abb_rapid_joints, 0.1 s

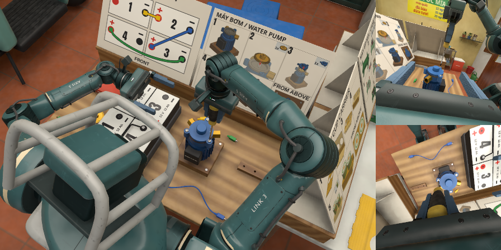R joints 133 17 -122 94 -48 75 63, 438 -61 317, 0 0 -100, 7 100 0, 29. L joints 38 50 -43 92 -32 63 -86, 466 128 244, 0 -100 0, -100 0 0, 110. Torso joints 355. Base. Camera -98 -231 1163, 48 22 -85, 47 -88 3
T_ROB_R: MoveAbsJ [133.5,17.2,-121.9,94.1,-48.5,75.4,63.1], vmax, fine, tool0;
T_ROB_R: g_MoveTo 28.8;
T_ROB_L: MoveAbsJ [38.4,50.2,-42.9,91.7,-31.8,62.7,-86.1], vmax, fine, tool0;
T_ROB_L: g_MoveTo 110.0;
Set_torso [355.2];
Set_base [0.0,0.0,0.0];

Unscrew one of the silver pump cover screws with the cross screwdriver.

T_ROB_R: MoveAbsJ [133.2,17.2,-122.0,94.3,-48.7,75.0,63.2], vmax, fine, tool0;
T_ROB_R: g_MoveTo 0.1;
